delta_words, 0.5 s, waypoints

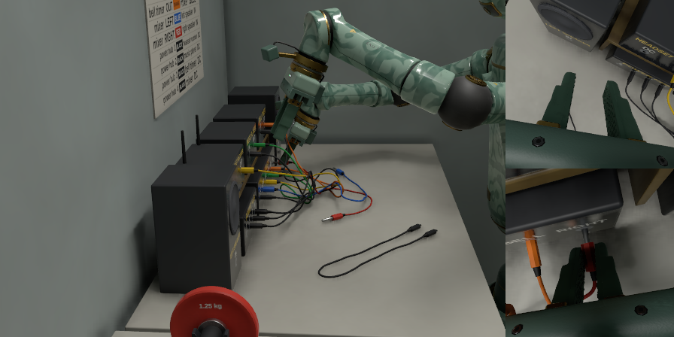R 67 573 1911, -47 88 7, 14 0 99, 13. L 37 337 1316, -44 90 -5, -10 0 99, 30. Base. Camera 622, -1 30 95, 100 4 0

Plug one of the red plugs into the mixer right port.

R left 14 down 1 away 2 tipaway 0 close 13 L left 1 down 1 B500500500
